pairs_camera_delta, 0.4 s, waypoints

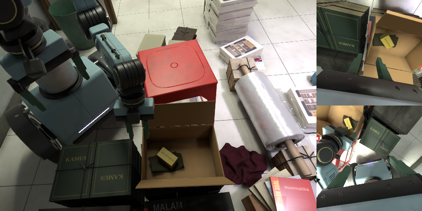R -223 -38 453, 11 56 82, -69 64 -35, 110. L -61 93 617, 8 84 54, 100 -5 -6, 40. Camera 979, -11 -56 -82

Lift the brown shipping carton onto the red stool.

R: position x=+0 y=+0 z=+0 | L: position x=+7 y=+49 z=+44 rotation rx=+3.5 ry=-0.3 rz=-0.3 grip=-15
